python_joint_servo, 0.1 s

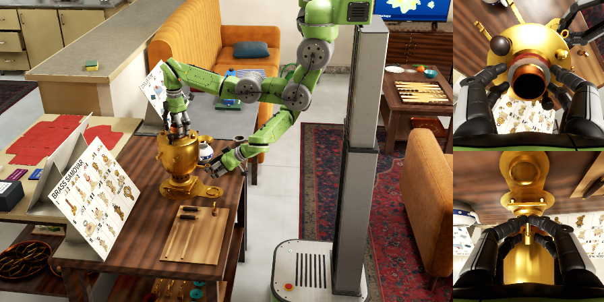R joints -62 2 28 52 102 82 152, 493 141 113, 79 -12 -61, 15 99 0, 0, tips 19 -7 144, 18 5 144, -18 15 146, -18 -17 147. L joints -9 18 62 24 47 -131 13, 629 117 277, 0 0 -100, -72 69 0, 70, tips 18 43 146, 18 -43 147, -18 -43 147, -18 43 147. Torso joints 821. Base. Camera 162 1730 1111, 14 -86 -49, -99 -15 -2
right.servo_j([-1.085, 0.036, 0.481, 0.903, 1.779, 1.433, 2.661])
right.gripper.move(0.000)
right.move_thumb(0.019, -0.007, 0.144)
right.move_index(0.018, 0.005, 0.144)
right.move_middle(-0.018, 0.015, 0.146)
right.move_ring(-0.018, -0.017, 0.147)
left.servo_j([-0.154, 0.322, 1.087, 0.420, 0.825, -2.281, 0.219])
left.gripper.move(0.070)
left.move_thumb(0.018, 0.043, 0.146)
left.move_index(0.018, -0.043, 0.147)
left.move_middle(-0.018, -0.043, 0.147)
left.move_ring(-0.018, 0.043, 0.147)
torso.move(0.821)
base.move(0.000, 0.000, 0.000)

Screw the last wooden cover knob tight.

right.servo_j([-1.088, 0.030, 0.485, 0.908, 1.779, 1.437, 2.658])
right.move_thumb(0.018, -0.004, 0.143)
right.move_index(0.018, -0.002, 0.140)
right.move_middle(-0.018, -0.005, 0.137)
right.move_ring(-0.018, 0.006, 0.137)
left.servo_j([-0.154, 0.320, 1.089, 0.420, 0.826, -2.282, 0.220])
left.gripper.move(0.053)
left.move_thumb(0.018, 0.035, 0.146)
left.move_index(0.018, -0.035, 0.146)
left.move_middle(-0.018, -0.034, 0.147)
left.move_ring(-0.018, 0.034, 0.147)
